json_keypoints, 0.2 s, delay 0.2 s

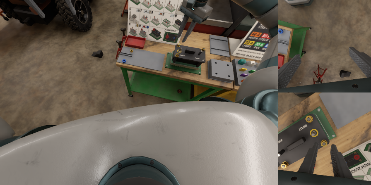R 564 -350 154, 0 0 -100, 89 46 0, 32. L 657 268 294, 0 0 -100, 0 100 0, 128. Head -10 69. Camera 111 -10 555, 35 -6 -93, -17 -98 0
{"right": {"points": [564.2, -349.9, 274.4, 541.0, -362.1, 154.4, 587.6, -337.9, 154.4]}, "left": {"points": [657.1, 267.4, 414.2, 656.9, 341.5, 294.3, 656.9, 193.5, 294.1]}, "head": [-0.176, 1.201]}

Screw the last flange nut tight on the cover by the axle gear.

{"right": {"points": [566.1, -344.3, 276.0, 543.5, -358.0, 156.1, 588.2, -330.7, 156.0]}, "left": {"points": [657.1, 267.3, 414.2, 656.9, 341.4, 294.3, 657.0, 193.4, 294.1]}}
